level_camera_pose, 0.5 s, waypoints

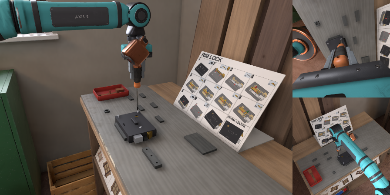R -36 261 801, 0 100 0, 94 0 34, 33. Camera 478, 0 41 91, 100 0 0
R491565450500600500594500534033

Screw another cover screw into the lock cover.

R490566450500600500521500598023
